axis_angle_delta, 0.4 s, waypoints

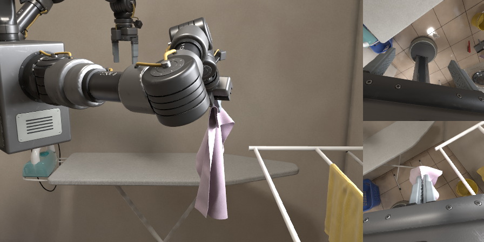R 459 -409 1292, 64 33 -70, 45 -89 0, 2. L 516 110 1391, 0 0 -100, 0 -100 0, 110. Camera -356 -1155 1522, 66 72 -24, 74 -68 -1

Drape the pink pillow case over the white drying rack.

right position: -2.7 -8.8 0.1; rotation: -0.22 0.22 -0.95 1.6; gripper: 0.0
left position: 0.0 0.0 0.0
